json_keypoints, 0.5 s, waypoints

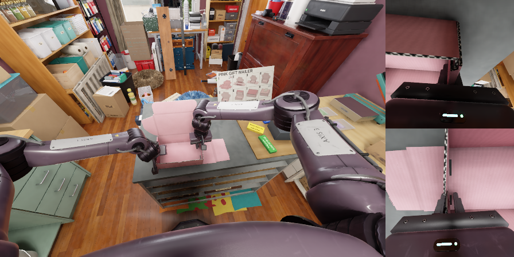R 533 -110 19, 7 0 -100, -4 100 0, 18. L 531 119 29, 53 -1 -85, 3 100 1, 9. Base. Head -9 49. Camera 134 -11 646, 65 -10 -75, -15 -99 0
{"right": {"points": [524.1, -110.6, 139.1, 533.8, -129.1, 19.4, 532.4, -91.5, 19.4]}, "left": {"points": [467.5, 120.7, 131.1, 531.5, 133.8, 29.4, 530.6, 105.0, 29.2]}, "base": [0.0, 0.0, 0.000], "head": [-0.149, 0.851]}

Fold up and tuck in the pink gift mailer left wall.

{"right": {"points": [523.6, -110.3, 139.2, 533.4, -128.8, 19.6, 532.0, -91.2, 19.6]}, "left": {"points": [464.9, 120.0, 110.5, 530.4, 133.5, 9.9, 529.8, 105.6, 9.6]}, "base": [-0.1, 0.0, 0.000]}
